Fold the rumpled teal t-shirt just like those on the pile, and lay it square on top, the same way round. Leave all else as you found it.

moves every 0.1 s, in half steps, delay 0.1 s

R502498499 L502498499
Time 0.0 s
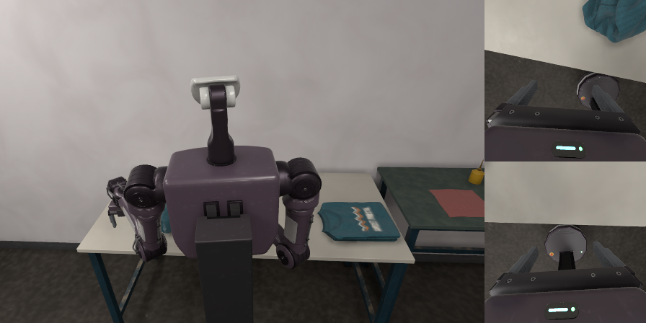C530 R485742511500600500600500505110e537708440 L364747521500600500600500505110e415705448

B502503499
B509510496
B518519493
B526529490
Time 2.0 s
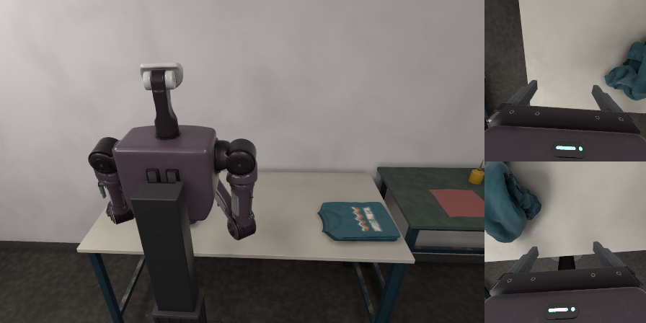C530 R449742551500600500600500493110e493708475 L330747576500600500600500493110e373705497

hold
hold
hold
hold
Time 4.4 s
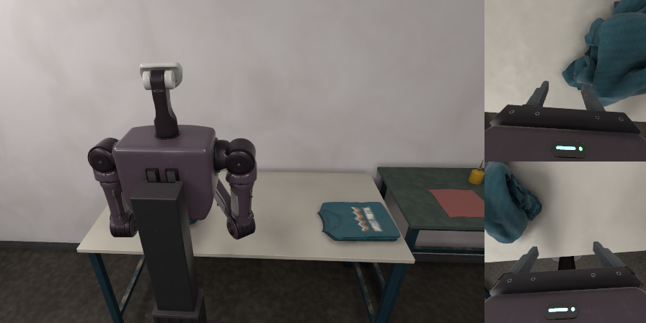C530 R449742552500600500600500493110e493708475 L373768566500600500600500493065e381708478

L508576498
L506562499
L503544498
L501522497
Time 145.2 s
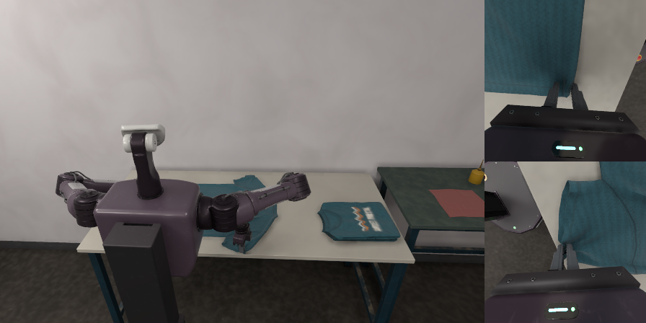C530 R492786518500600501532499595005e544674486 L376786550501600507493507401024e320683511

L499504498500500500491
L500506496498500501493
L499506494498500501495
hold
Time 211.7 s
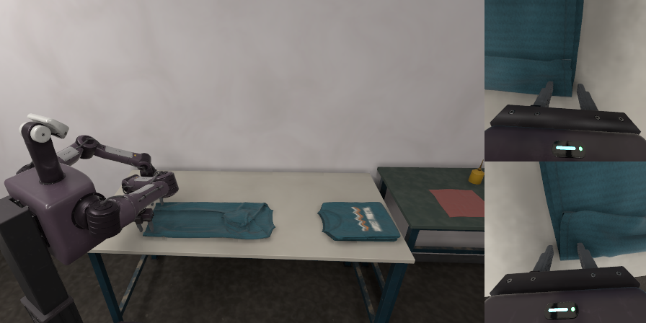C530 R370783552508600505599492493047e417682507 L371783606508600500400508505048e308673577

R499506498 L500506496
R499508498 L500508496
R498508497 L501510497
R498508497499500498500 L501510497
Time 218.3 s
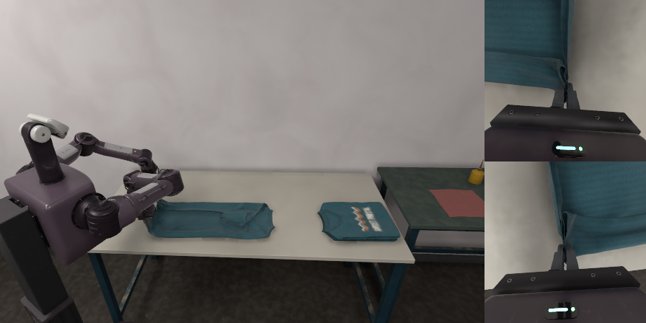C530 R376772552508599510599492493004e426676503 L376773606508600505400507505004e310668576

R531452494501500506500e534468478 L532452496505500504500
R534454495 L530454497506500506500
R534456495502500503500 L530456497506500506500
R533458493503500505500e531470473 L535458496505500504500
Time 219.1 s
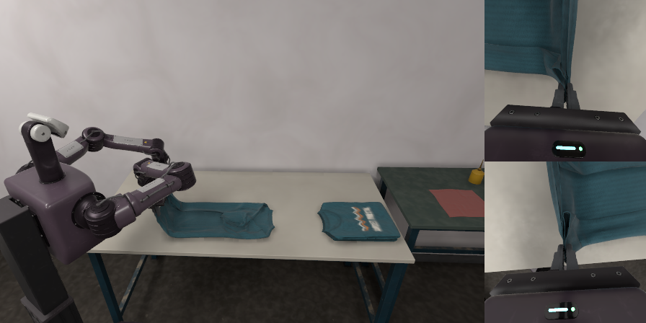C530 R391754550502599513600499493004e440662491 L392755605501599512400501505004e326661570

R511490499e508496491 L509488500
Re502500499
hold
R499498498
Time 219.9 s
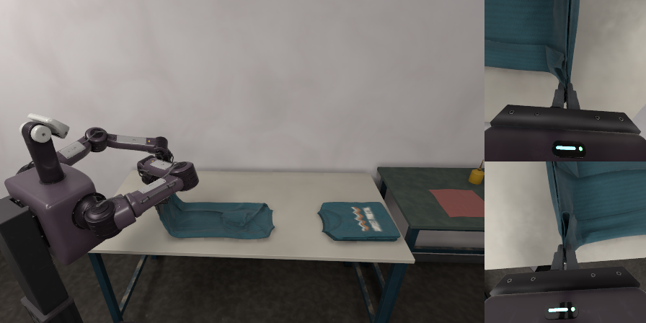C530 R393752550501599513600500493004e441662490 L394753605500599513400499505004e328660568

hold
hold
hold
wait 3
B502496500
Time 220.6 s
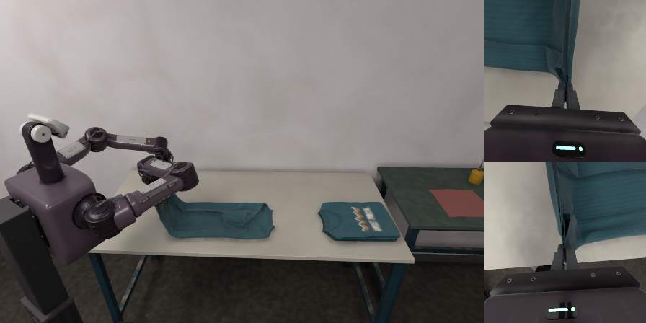C530 R393752550501599513600500493004e441662490 L394753605500599513400499505004e328660569

B507488500
B512480500
R507500496501500502500 B517472500
B521465499
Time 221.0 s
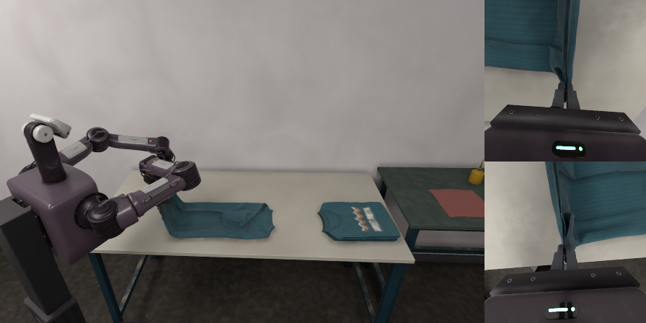C530 R397752550502599513600499493004e446662490 L398753605501599513400500505004e334660568

R502500496 B525459500
B527454500
B530449500
B532445499
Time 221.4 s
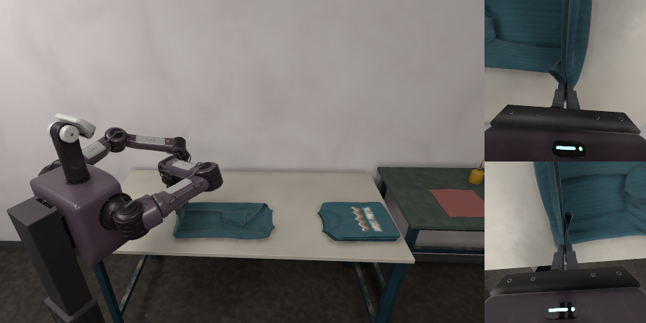C530 R419752549501599513600500493004e467662488 L420753604500599513400499505004e354660567

L501498497 B534443499
B534442500
B535442500
B534443500
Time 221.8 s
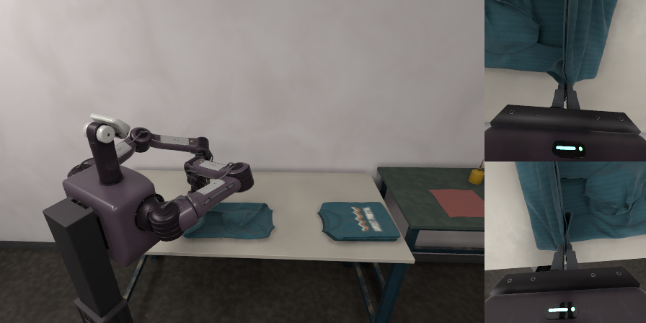C530 R452752546501599514600500493004e503662486 L453753602500599513400499505004e391660565

B532446499
B530449499
B528453500
B524459500
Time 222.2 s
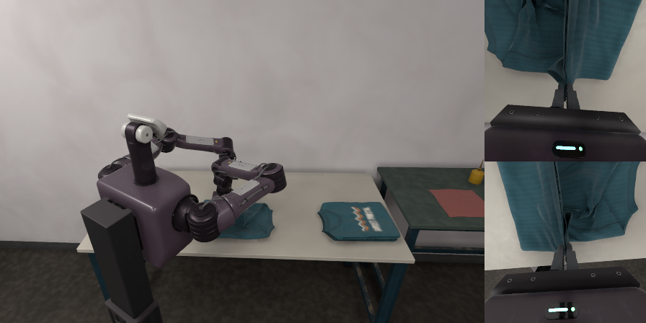C530 R480752544501599514600500492004e530662484 L481753600500599513400499505004e417660563

B521465500
B517472500
B512480500
B507488500
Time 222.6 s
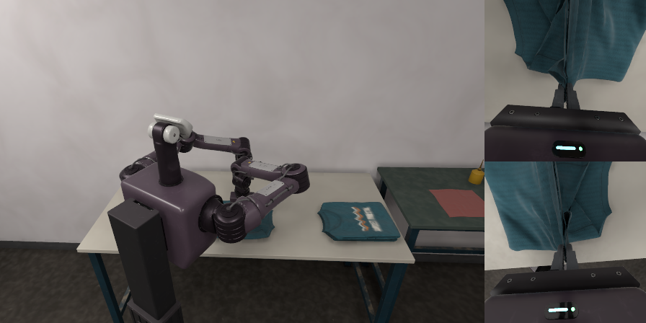C530 R495752543501599514600500492004e543662483 L496753599500599513400499505004e430660562

hold
hold
hold
hold
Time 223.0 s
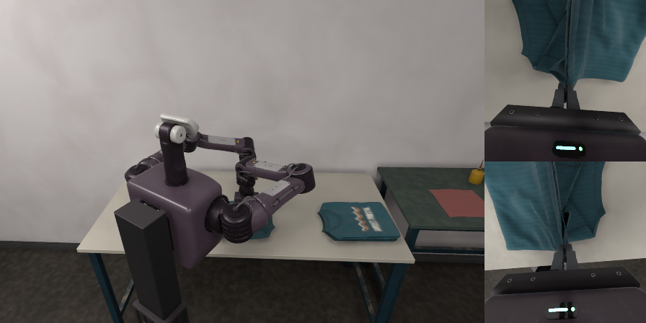C530 R498752543501599514600500492004e546662483 L499753598500599513400499505004e433660562

hold
hold
hold
hold
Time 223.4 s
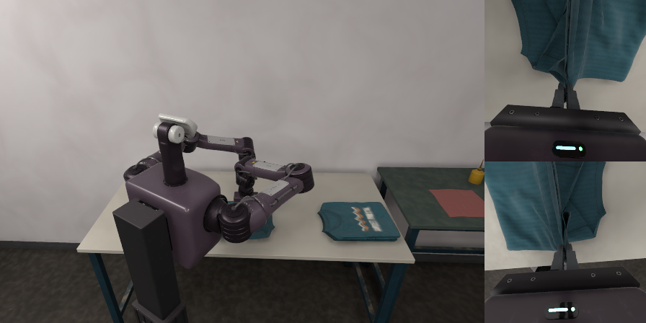C530 R499752543501599514600500492004e546662483 L499753599500599513400499505004e433660562

hold
hold
hold
L496498498
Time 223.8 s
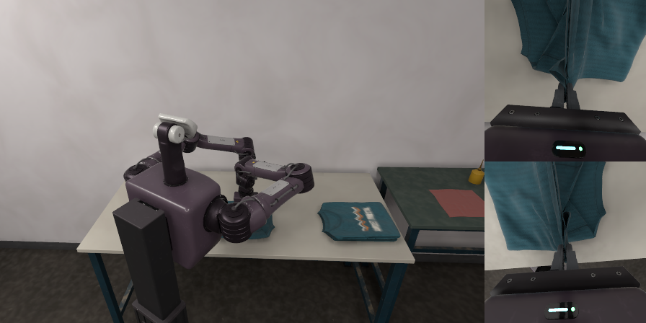C530 R498752543501599514600500492004e546662483 L499753599500599513400499505004e433660562

R494498497 L493498495 B502498500
R488498495 L488498495 B504497500
R485500495 L486500496 B505495500
R483500494 L484500496 B506494500
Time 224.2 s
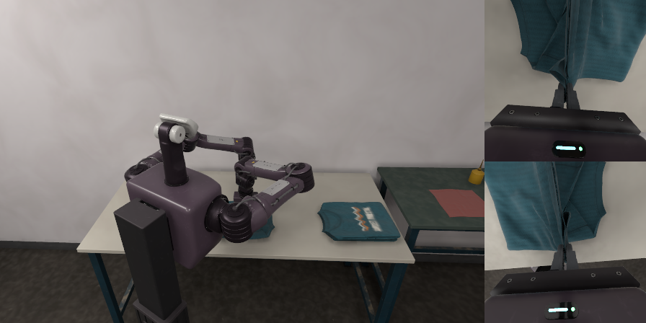C530 R498752543501599514600500492004e547662484 L499753599500599513400500505004e433660563

R480498493 L479498491 B507493501
R477498492 L476496491 B509492501
R474498492 L474498492 B510490500
R473498493 L474498492 B510490500
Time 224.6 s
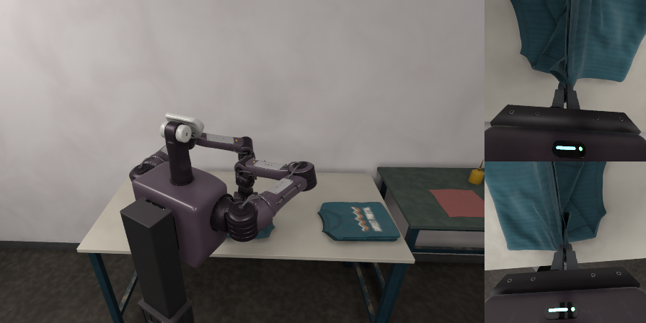C530 R498752543501599514600500493004e550663488 L499753599500599513400500505004e432658567

R472500491 L472498491 B510490501
R471498489 L469498490 B511489501
R469498490 L469498490 B511489501
R471498489 L472498491 B511489501
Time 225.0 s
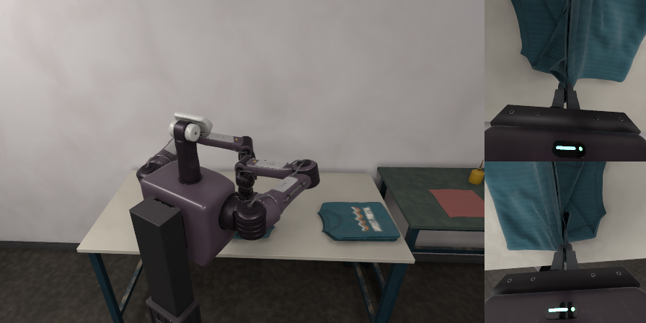C530 R498752543501599514600500493004e553663491 L499753598500599513400500505004e432657570

R472500491 L472498491 B511490500
R474498492 L472498491 B510490500
R474498492 L474500492 B509491501
R477498492 L477498492 B508492501
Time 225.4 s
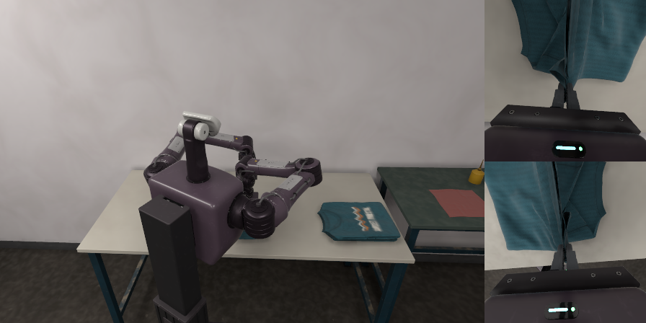C530 R498752543501599514600500493004e557664496 L499753598500599513400500504004e432656573

R482498492 L482498492 B507494500
R484500493 L485498495 B506495500
R490500494 L488498495 B504496500
R494498497 B503497500
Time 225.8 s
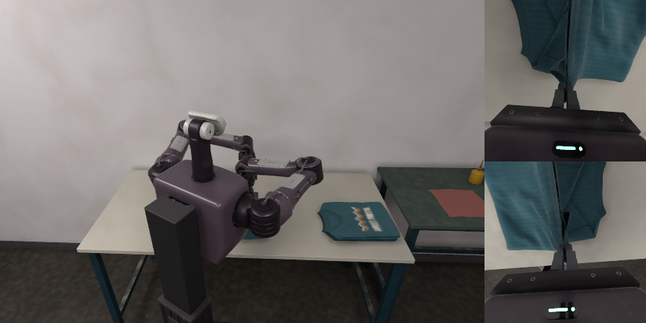C530 R498752543501599514600500493004e558664498 L499753599500599513400500504004e432656575

L498498497
hold
L499498498500502500500
hold
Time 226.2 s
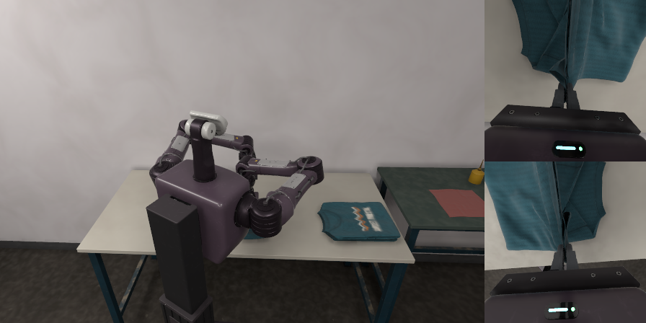C530 R498752543501599514600500493004e559664499 L499753599500599513400499505004e432656575

L499498498
hold
hold
R503506498501500502500 L507504496
R507514496500500504500 L513512495501500502500
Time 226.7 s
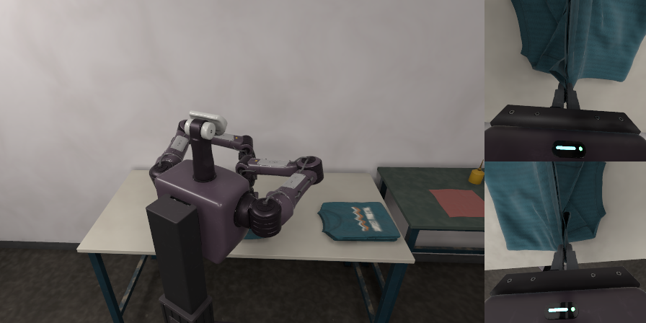C530 R498752544501599513600500493004e559664499 L499753599500599513400500505004e432656575

R514524497501500506500 L520520495500500504500
R519532496501500506500 L525526495500500504500
R520534495501500506500 L528528496500500504500
R519534496500500509500 L528530496500500504500
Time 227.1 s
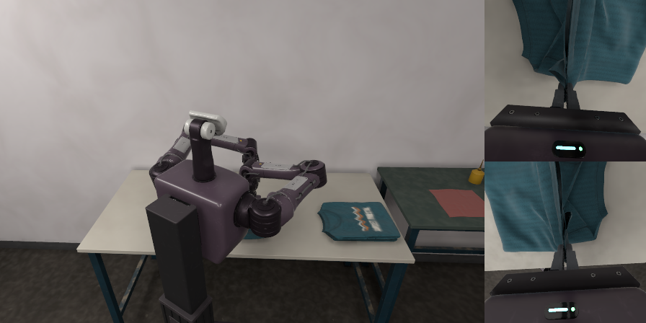C530 R501758543497599514600504493004e562668496 L503757598498599513400497505004e438659574

R517534497500500509500 L526530497500500504500
R518534499502500508500 L523532496500500504500
R517534497500500509500 L523532496500500504500
R517532497501500511500 L523532496503500505500
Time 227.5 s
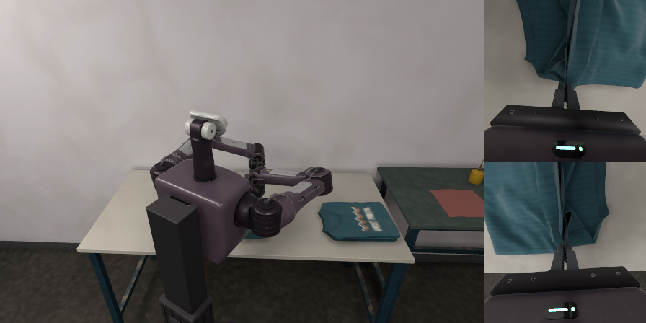C530 R506766543491598515599510493004e568674490 L510766598494599512400493505004e451666570

R514532497502500512500e522518474 L520532495504500507500
R514534497501500513500 L519532496502500508500
R512532498501500513500 L518534499502500508500
R513530499501500511500 L518534499502500508500
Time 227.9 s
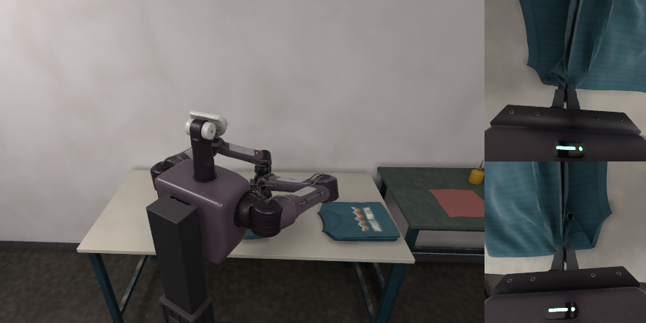C530 R509774543482597515598520493004e572679485 L515773598488598514401487505004e462672565

R511524499500500509500 L512526498504500507500
R506518499500500507500 L508518498
R502508499 L503508498501502502500
R500500500501500502500
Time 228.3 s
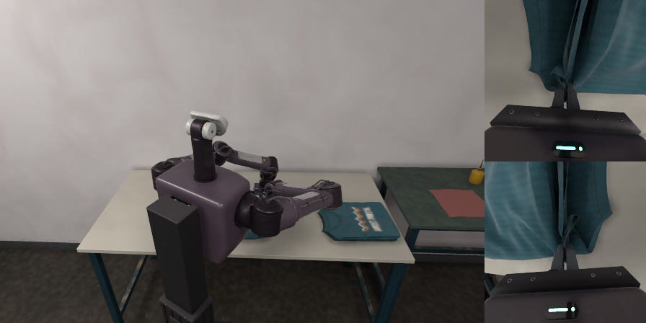C530 R511779543476596515596526493004e574682482 L518779598484597515402483505004e468678559

R497498499
hold
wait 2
R497498499 L495496499
R496498500
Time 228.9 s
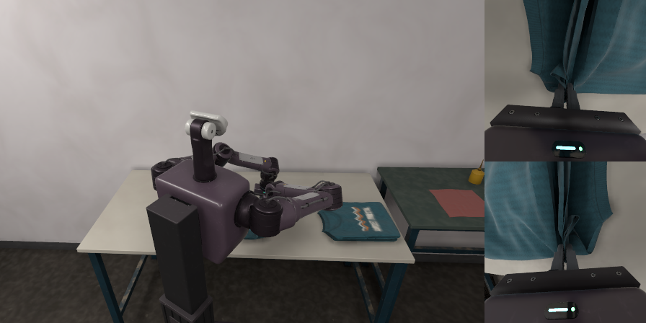C530 R511779543475596516596526494004e574682482 L518779598484597515402483505004e468678559

hold
hold
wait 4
R501504497 L496504498
R505506497500502500500 L498508497
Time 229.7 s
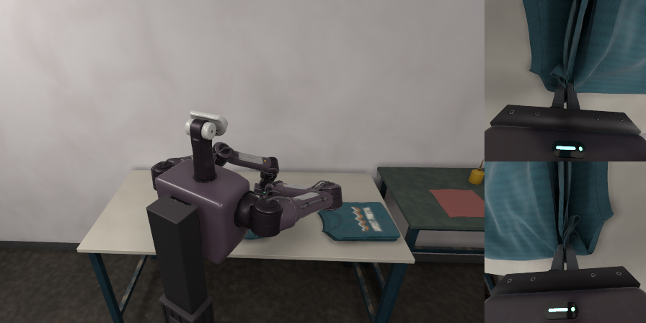C530 R511779544475596516596526494004e574682482 L518779598484597515402483505004e468678559

R506508499 L498510497500498500500
R506508499 L497508499
R503506498 L495506499500500500500
hold
